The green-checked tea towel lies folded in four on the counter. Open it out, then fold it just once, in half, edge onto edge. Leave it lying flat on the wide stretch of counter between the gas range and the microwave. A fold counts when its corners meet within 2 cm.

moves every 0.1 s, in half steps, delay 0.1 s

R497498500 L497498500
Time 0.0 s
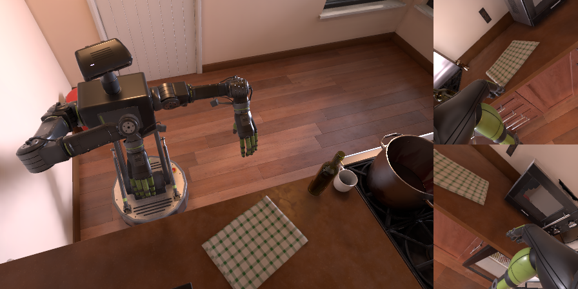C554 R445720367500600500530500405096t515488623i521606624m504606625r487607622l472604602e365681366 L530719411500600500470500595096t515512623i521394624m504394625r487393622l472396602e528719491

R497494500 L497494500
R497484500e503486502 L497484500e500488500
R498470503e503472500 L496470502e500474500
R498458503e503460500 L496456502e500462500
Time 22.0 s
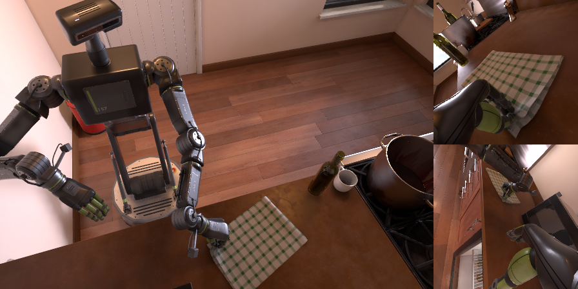C554 R401716340497600491595500470096t515488623i521606624m504606625r487607622l472604602e311697367 L510753320504599489401503488000t515464625i524451625m507448625r490460566l479461559e482706401

L501502504t501486495i498506497m499506497r500500497l501500497
L500498506t502480493i497509496m500509496r500500497
L500492506t502477491i497510495m500510495r500500497l500500498
L499484504r500500497l500500498
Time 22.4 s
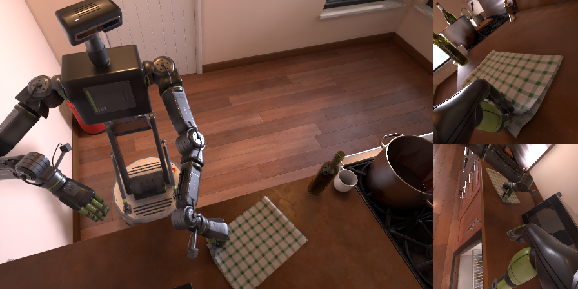C554 R401716340497600491595500470096t515488623i521606624m504606625r487607622l472604602e311697367 L510753320504599489401503488000t515462624i523450625m506449625r490460562l479461556e482706401

L499478504i497512495r500500497l500500498
L496474504l500499498
L494474506r500499498l500499498
L490474507
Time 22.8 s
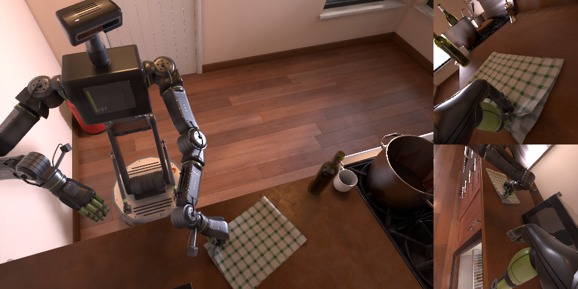C554 R401716340497600491595500470096t515488623i521606624m504606625r487607622l472604602e311697367 L510749321504599489401503488000t515461624i524449626m508450625r491460558l479460553e483705401

L487474507l500499499
L484474507r499499499l500499499
L482476507
L482480507r499499499
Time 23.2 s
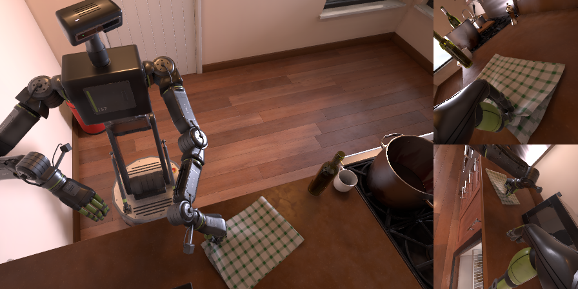C554 R401716340497600491595500470096t515488623i521606624m504606625r487607622l472604602e311697367 L507744321504599489401503488000t515461624i524449626m508450625r490459557l478459551e484705401

L484484507r500498499
L486486506
L489490506
L493494504
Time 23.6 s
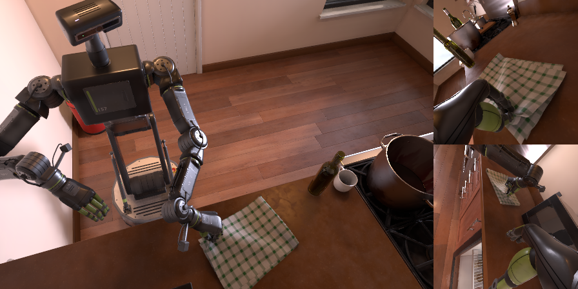C554 R401716340497600491595500470096t515488623i521606624m504606625r487607622l472604602e311697367 L503741322504599489401503488000t515461624i524449626m508450625r490457556l478458551e484704401

L496496504
hold
L500498503
hold
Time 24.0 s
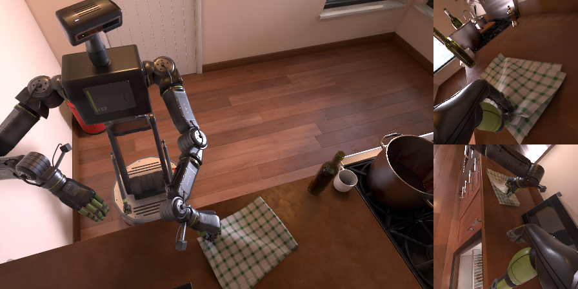C554 R401716340497600491595500470096t515488623i521606624m504606625r487607622l472604602e311697367 L502740322504599489401503488000t515461624i524449626m508450625r490457556l478458551e483705401

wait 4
L480502505497506500500
L459506509494512500500t503471486i496516493m497512493
L453506509493512499500t503470486i495516493m497513493
L457504508493512499500t504470485i497517492
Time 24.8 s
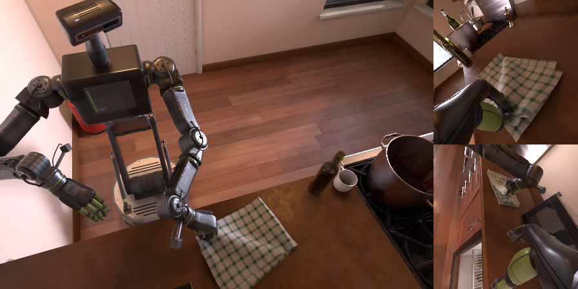C554 R401716340497600491595500470096t515488623i521606624m504606625r487607622l472604602e311697367 L498741323504599487400503493000t515461624i522449626m507450624r490457556l478458551e484708402

L462502507496512499500
L466502508496512499500t504472486i496510495m499514492
L469502505496512499500
L474502505497512500500i497512494e506506506
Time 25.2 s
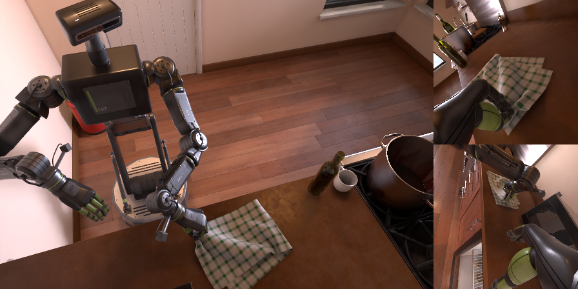C554 R401716340497600491595500470096t515488623i521606624m504606625r487607622l472604602e311697367 L489742324504598482400504501000t514457623i522455624m506449625r490457556l478458551e484712405

L477500505497512500500
L483498505497510500500
L489500506497510500500
L493500504499510501500
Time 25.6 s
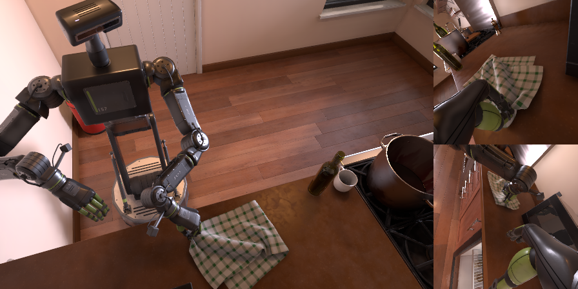C554 R401716340497600491595500470096t515488623i521606624m504606625r487607622l472604602e311697367 L484743324503598479401505510000t515457623i522454624m507449625r490457556l478458551e485714406

L496498501500510500500
L499494501500510500500
L501488501500510500500
L504484501500512497500
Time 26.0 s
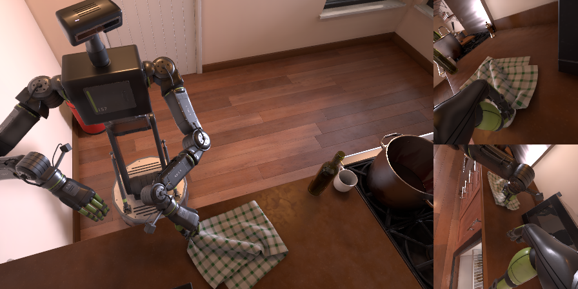C554 R401716340497600491595500470096t515488623i521606624m504606625r487607622l472604602e311697367 L483743324501598479402505517000t515457623i522455624m507449625r490457556l478458551e487715408

L508474500500514494500
L513464499501518493500
L518456499502522490500
L524454499502524487500
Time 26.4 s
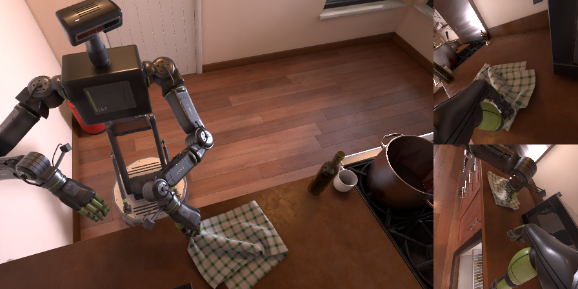C554 R401716340497600491595500470096t515488623i521606624m504606625r487607622l472604602e311697367 L484737323503598479404508528000t515457623i522455624m507449625r490457556l478458551e490713408

L525452497503524486500
L525454497503524486500
L527460499502524484500m498515491
L525466500500524486500
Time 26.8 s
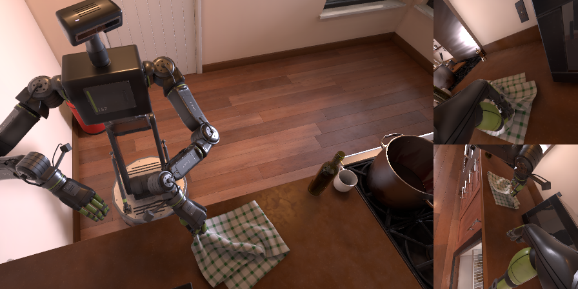C554 R401716340497600491595500470096t515488623i521606624m504606625r487607622l472604602e311697367 L490728323509598480412517545000t515457623i522455624m507449625r490457556l478458551e496708410

L503496503500500500500
Lt505477488
Lm499512493
Li497510495
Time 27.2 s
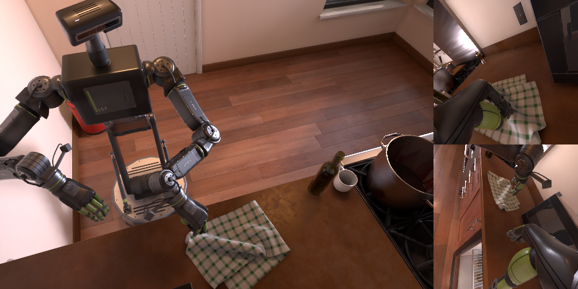C554 R401716340497600491595500470096t515488623i521606624m504606625r487607622l472604602e311697367 L490727323509598481413517545000t514454622i523454624m506452624r490457556l478458551e496708410

hold
Lt504480490i498506497m499508495
Lt502493498i500495502m500502498r500502503
Lt501517504i502471505m501482503r500507519l502506509
Lt500539505i500455502m500461504r498488553l503503535
Lt499549503i499453498m500453502r495450561l498475554
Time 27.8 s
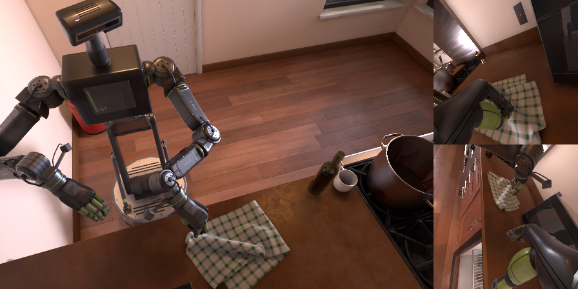C554 R401716340497600491595500470096t515488623i521606624m504606625r487607622l472604602e311697367 L490727323509598481413517545000t515455623i524443627m506447625r490461562l479461553e496708410

Lt501537499i498468496m498461498r497431540l490436540
Lt501524495i497484496r499448510l490440515
Lt500513497i498493498r501482499l498466496
Li499496499m499498499r501494499l501489496
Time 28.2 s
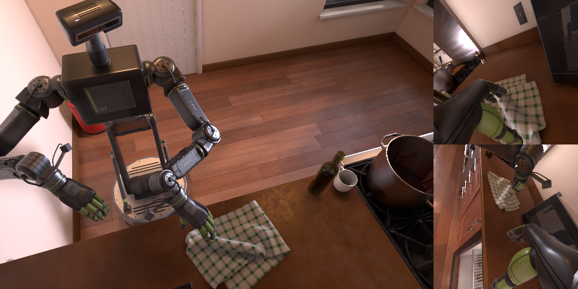C554 R401716340497600491595500470096t515488623i521606624m504606625r487607622l472604602e311697367 L490727323509598481413517545095t515506625i522398625m505396626r487399623l472409608e496708410

Lt500494501i500504500m499504499r501503499l501512504
L499502501501498501500t500486501i500511501m500512499r500510499l500508504
L496506499504498504500t500486501i500511500m500512500r500511500l500510503
L493508499506496506500t500489500i500508499m500513500r500512500l500503500
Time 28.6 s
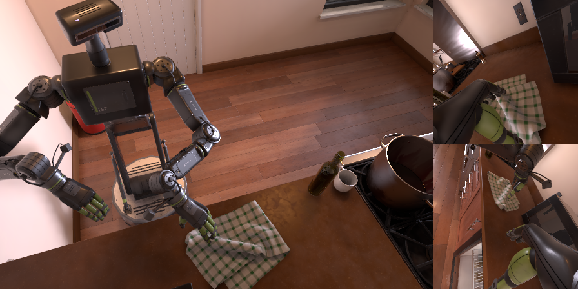C554 R401716340497600491595500470096t515488623i521606624m504606625r487607622l472604602e311697367 L490728323509598481412516545088t515504625i521402627m504400625r488401622l473411609e496708410

L493508499506494506500t500496500i500509499m500512500r500511500l500502500
L493510499506494506500t500495500i500504500m500505500r500505500l499499499
L492514500507496507500t500496500i500505500m500504500r500504500l499497498
L492518500508494509500i500503500l499497498
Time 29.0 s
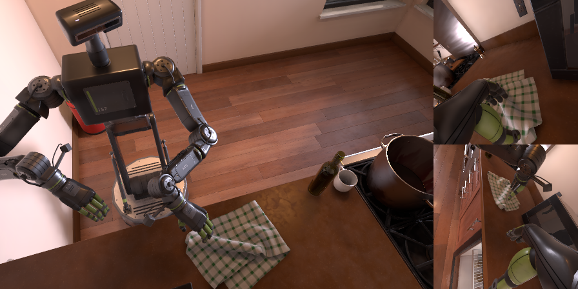C554 R401716340497600491595500470096t515488623i521606624m504606625r487607622l472604602e311697367 L488730322505599486410511542065t515494625i521413625m504414625r488414622l473417611e493708407

L494522500508494509500t500496500i500504500l499496498
L493524499507494507500t500499500i500501500l499495498
L494528500504496504500l499496499
L496530501503498503500l499497498
